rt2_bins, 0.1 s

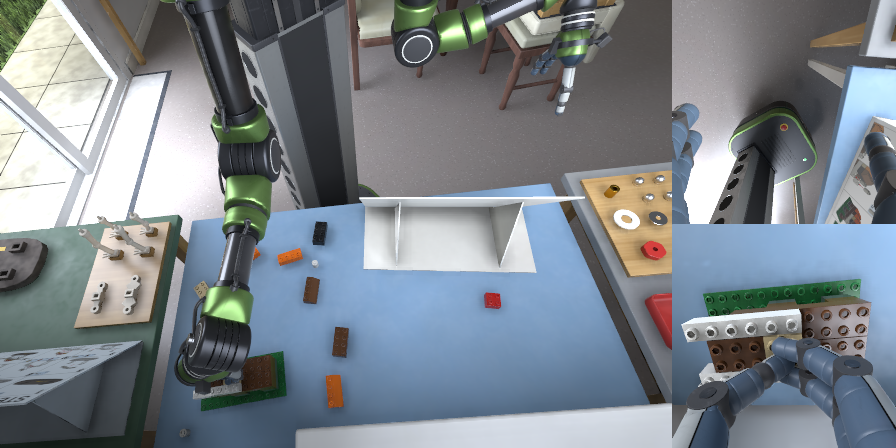R 368 -547 101, 0 0 -100, 47 88 0, 0, tips 0 -1 142, 12 0 144, -12 0 144. L 327 442 217, 0 0 -100, 82 -58 0, 126, tips 0 75 145, 12 -74 147, -12 -74 147. Base. Camera 634 -374 863, -46 24 -86, 60 79 -10

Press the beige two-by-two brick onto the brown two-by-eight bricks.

0 128 128 127 128 128 128 255 128 128 128 128 128 128 128 128 128 128 128 128 128 128 128 0 128 128 128 128 128 128 128 128 128 128 128 128
